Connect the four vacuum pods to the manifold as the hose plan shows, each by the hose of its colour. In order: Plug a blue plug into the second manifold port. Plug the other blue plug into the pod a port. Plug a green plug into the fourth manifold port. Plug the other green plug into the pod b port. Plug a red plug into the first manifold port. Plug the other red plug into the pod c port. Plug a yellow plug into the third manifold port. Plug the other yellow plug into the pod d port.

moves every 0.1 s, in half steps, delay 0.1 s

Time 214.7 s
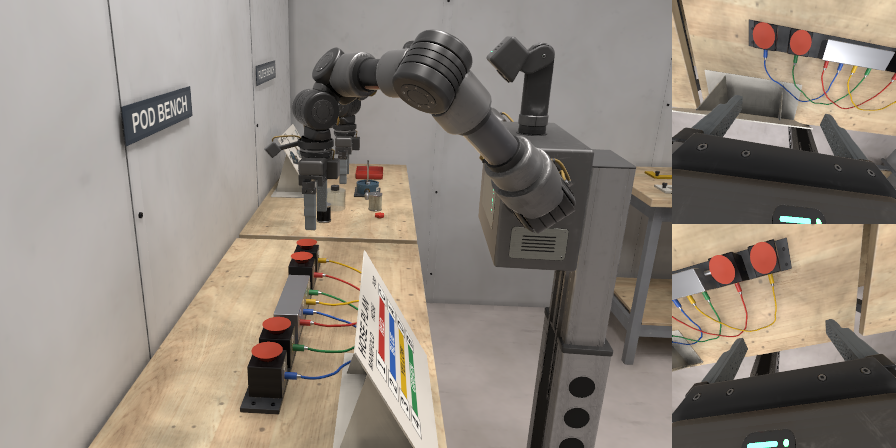C519 R507606665500600499509501600110e559524697 L491590522500600500515500599110e538516481

hold
hold
hold
hold
hold
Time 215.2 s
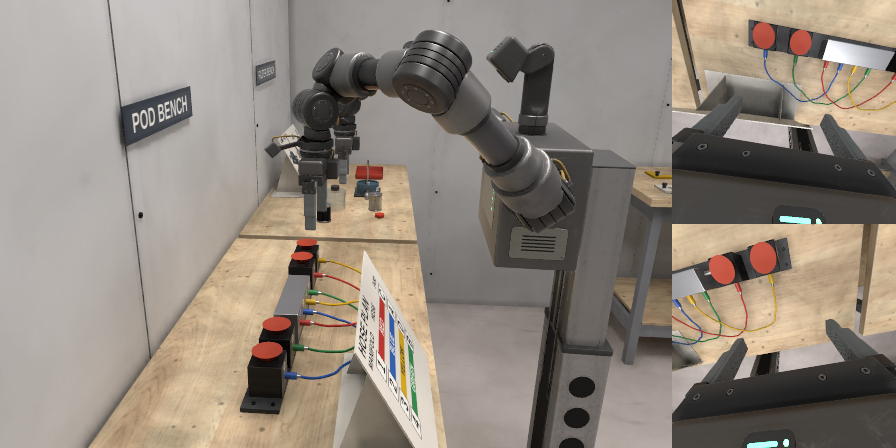C519 R507606665500600499509501600110e559524697 L491590522500600500515500599110e538516481

hold
hold
hold
hold
hold
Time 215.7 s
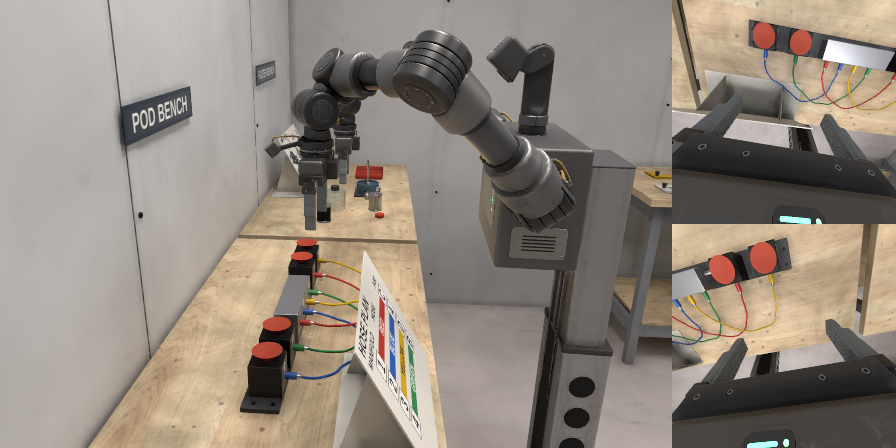C519 R507606665500600499509501600110e559524697 L491590522500600500515500599110e538516481

done
